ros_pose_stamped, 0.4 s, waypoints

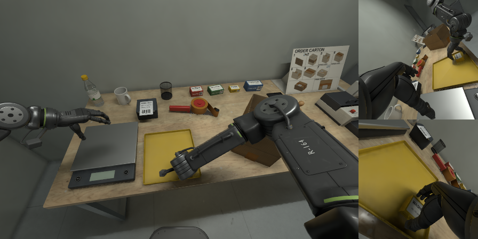R 395 -13 922, -10 -11 -99, 99 8 -11, 60, tips 13 3 104, 18 76 106, 3 76 106, -11 77 103, -22 75 92. L 439 302 1131, 15 -21 -97, -56 79 -26, 81, tips 13 10 103, 18 -89 104, 3 -90 105, -10 -90 102, -23 -88 86. Base. Head 0 49. Camera 132 2 1537, 66 0 -75, 0 -100 0
right_pose: {position: {x: 0.3947, y: -0.0127, z: 0.9216}, orientation: {x: 0.673, y: 0.736, z: -0.074, w: 0.002}}
right_gripper: {position: 0.0604}
right_thumb: {thumb_x: 0.0131, thumb_y: 0.0029, thumb_z: 0.1043}
right_index: {index_x: 0.0180, index_y: 0.0756, index_z: 0.1055}
right_middle: {middle_x: 0.0034, middle_y: 0.0760, middle_z: 0.1056}
right_ring: {ring_x: -0.0105, ring_y: 0.0766, ring_z: 0.1026}
right_little: {little_x: -0.0224, little_y: 0.0746, little_z: 0.0917}
left_pose: {position: {x: 0.4390, y: 0.3017, z: 1.1314}, orientation: {x: -0.299, y: 0.945, z: -0.125, w: 0.039}}
left_gripper: {position: 0.0806}
left_thumb: {thumb_x: 0.0125, thumb_y: 0.0103, thumb_z: 0.1033}
left_index: {index_x: 0.0178, index_y: -0.0890, index_z: 0.1043}
left_middle: {middle_x: 0.0034, middle_y: -0.0898, middle_z: 0.1051}
left_ring: {ring_x: -0.0102, ring_y: -0.0904, ring_z: 0.1017}
left_little: {little_x: -0.0233, little_y: -0.0879, little_z: 0.0856}
base: {forward: 0.0000, left: 0.0000, turn_left: 0.000}
head: {pan: 0.000, tilt: 0.849}

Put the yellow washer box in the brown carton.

right_pose: {position: {x: 0.3947, y: -0.0125, z: 0.9054}, orientation: {x: 0.673, y: 0.736, z: -0.072, w: 0.003}}
right_gripper: {position: 0.0605}
right_thumb: {thumb_x: 0.0131, thumb_y: 0.0021, thumb_z: 0.1047}
right_middle: {middle_x: 0.0034, middle_y: 0.0762, middle_z: 0.1056}
right_ring: {ring_x: -0.0105, ring_y: 0.0767, ring_z: 0.1026}
right_little: {little_x: -0.0231, little_y: 0.0775, little_z: 0.0905}
left_pose: {position: {x: 0.4388, y: 0.3009, z: 1.1315}, orientation: {x: -0.299, y: 0.945, z: -0.125, w: 0.039}}
left_thumb: {thumb_x: 0.0125, thumb_y: 0.0104, thumb_z: 0.1034}
left_index: {index_x: 0.0178, index_y: -0.0892, index_z: 0.1045}
left_middle: {middle_x: 0.0035, middle_y: -0.0902, middle_z: 0.1051}
left_ring: {ring_x: -0.0102, ring_y: -0.0897, ring_z: 0.1027}
left_little: {little_x: -0.0240, little_y: -0.0884, little_z: 0.0857}
base: {forward: -0.0002, left: 0.0000, turn_left: 0.001}
head: {pan: -0.017, tilt: 0.849}
